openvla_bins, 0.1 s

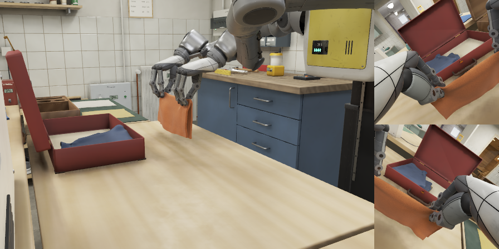R -86 -108 1194, -14 99 4, -84 -10 -53, 0, tips 17 41 134, 26 55 136, 5 58 135, -11 52 131. L -13 -74 1044, -24 94 23, 90 13 41, 0, tips 17 -39 135, 27 -55 136, 4 -55 135, -11 -51 131. Base. Camera 311, -1 -97 -23

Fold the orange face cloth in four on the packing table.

131 129 117 126 127 132 0 128 128 128 128 128 128 128 128 128 128 128 128 131 129 117 126 127 131 0 128 128 128 128 128 128 128 128 128 128 128 128 128 128 128
